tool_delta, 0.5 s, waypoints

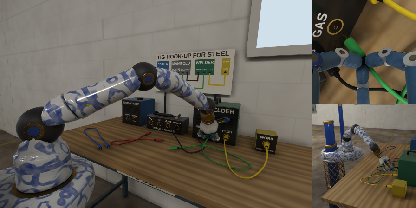R 302 300 815, 30 77 56, -40 63 -66, 6, tips 0 -12 131, 10 5 133, -10 4 133. Base. Camera 1216, 0 15 99, 100 -2 0

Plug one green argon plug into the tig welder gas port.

R504493518501502500494t500500500i495497497m506499497 B500500500
